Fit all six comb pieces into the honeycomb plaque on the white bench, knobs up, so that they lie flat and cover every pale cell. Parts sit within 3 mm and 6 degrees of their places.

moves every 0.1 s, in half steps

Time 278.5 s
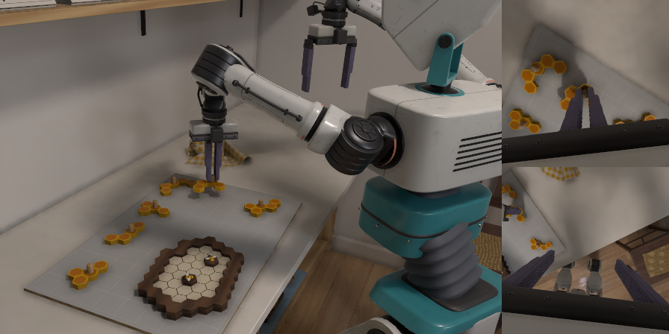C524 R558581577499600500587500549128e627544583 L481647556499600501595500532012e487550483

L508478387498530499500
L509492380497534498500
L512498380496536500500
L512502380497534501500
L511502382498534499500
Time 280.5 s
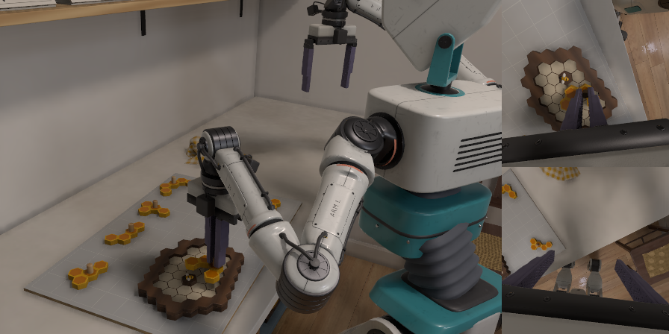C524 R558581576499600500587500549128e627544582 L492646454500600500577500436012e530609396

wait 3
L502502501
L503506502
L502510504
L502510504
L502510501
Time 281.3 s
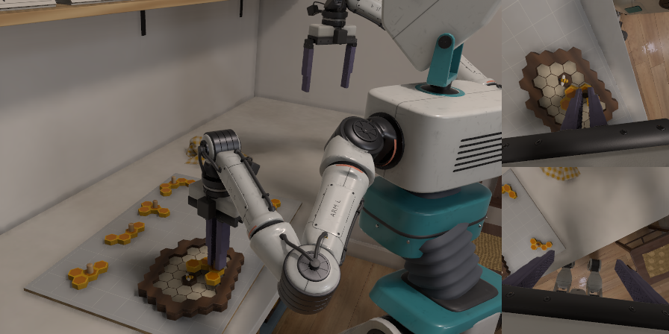C524 R558581576499600500587500549128e627544582 L492648454500600500577500436012e530609396

L502512501
L502512501
L502510501
L500508500
hold
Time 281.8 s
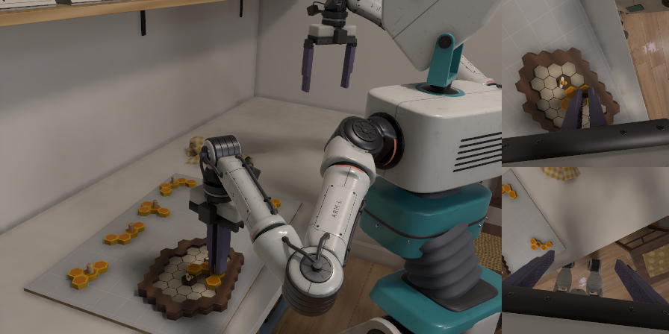C524 R558581576499600500587500549128e627544582 L493651454499600500577501436012e532610396

hold
L500502500500500500520
hold
hold
hold
hold
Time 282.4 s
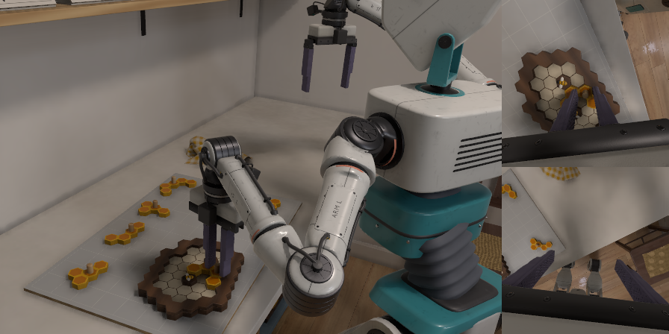C524 R558581576499600500587500549128e627544582 L493651454500600500577500436032e532610396

hold
L500490500
L499480502
L490470513
L478464529
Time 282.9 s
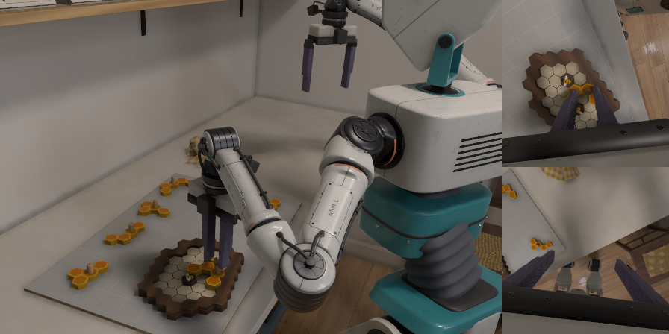C524 R558581576499600500587500549128e627544582 L491646457499600500577501436032e529609397

L460476560
L445492586
L438498598
L435500603
L434502605502498501500
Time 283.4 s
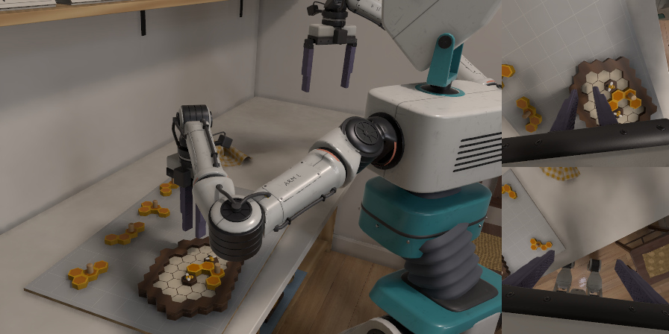C524 R558581576499600500587500549128e627544582 L475644481500600499577499437032e502597411

L431500606
L432500604
L434502601
L432502597502498501500
L429500598e469408609
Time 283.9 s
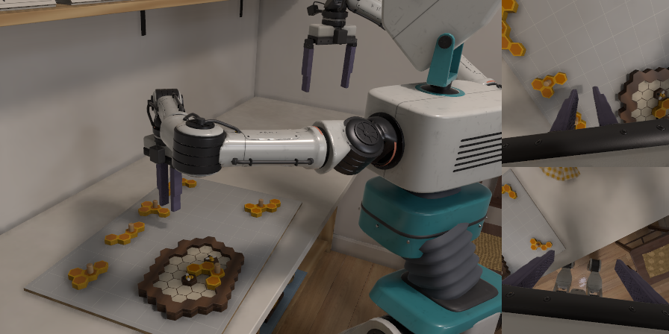C524 R558581576499600500587500549128e627544582 L457644509501600499578498438032e484574436

L434502594e482414614
L442504584e492440609
L461514559503500502500e499470578
L479520532e501486542
L490516510e501496514
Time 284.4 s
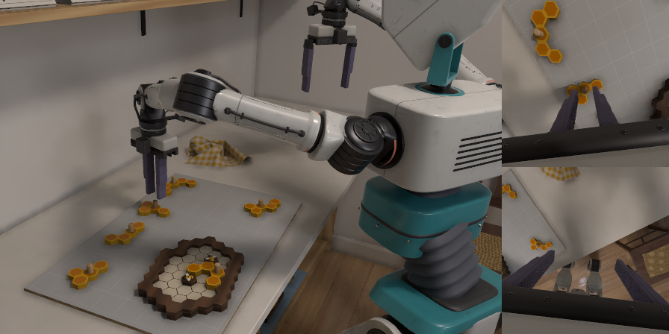C524 R558581576499600500587500549128e627544583 L446647525500600499578499438032e481559462

L497510501
L498506499
hold
hold
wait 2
L500510500
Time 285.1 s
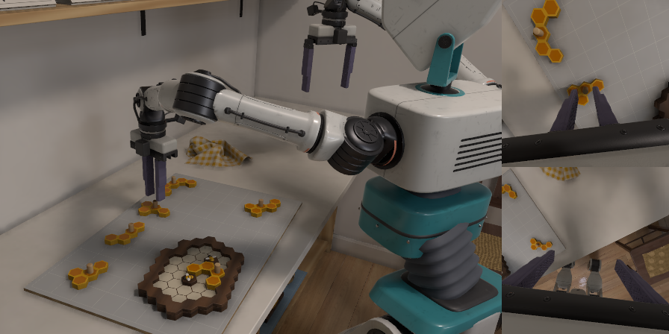C524 R558581576499600500587500549128e627544582 L446648525500600500578500438032e481560462

L500520500
L497524501
L497522501500500500476
L498518499e500498507
L499512497
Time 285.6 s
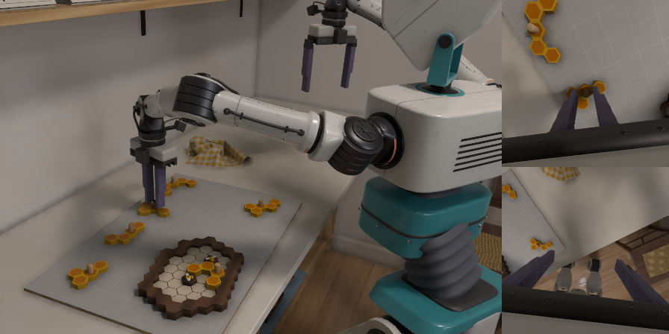C524 R558581576499600500587500549128e627544582 L445653525500600500578500438032e481561464

L500504500
L500502500
hold
L500500500500500500494
L500500500500500500494
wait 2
L500492500
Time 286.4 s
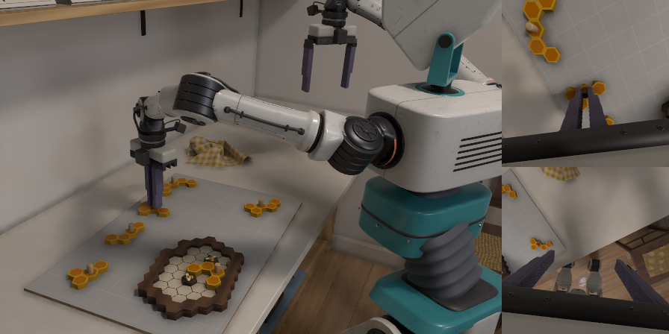C524 R558581576499600500587500549128e627544583 L446654525500600500578500438012e481561464

L502478497500498500500
L512454479500488500500
L521436456500472500500
L532442429500452500500
L543458407498436499500
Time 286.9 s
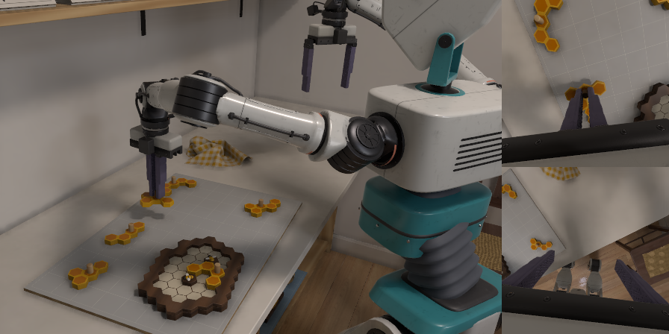C524 R558581576499600500587501549128e627544583 L450642516499600501590502456012e483559449

L545480406498436496500
L543496414498442496500
L541502417497444498500e524656435
L545504411497438498500e540658451
L547504395495432497500e554620451
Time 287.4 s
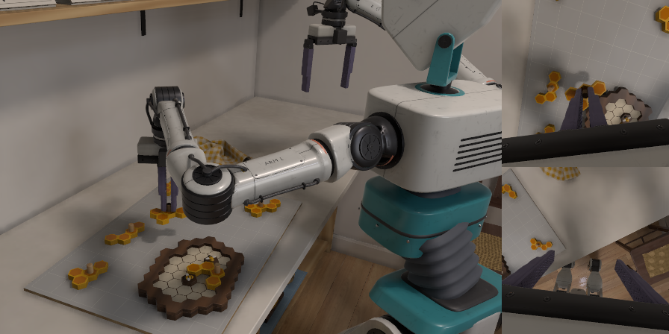C524 R558581576500600500587501549128e627544583 L461639492499600502599501513012e490595425

L546504397497432498500e559564442
L544504405497436498500e561520431
L546504402495434497500e568502426
L550502395497428498500e582496423
L552504391499426497500e597500425
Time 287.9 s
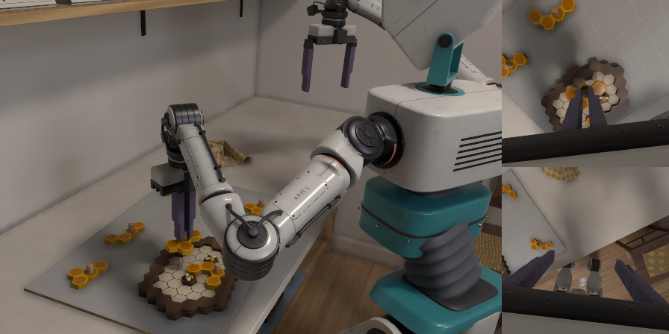C524 R558581576500600500587500549128e627544583 L474640464499600501571500571012e510604406

L551508393499428497500e603502435
L541516413497440498500e590504453
L526528443497460498500e563508474
L513528470498478499500
L505520487
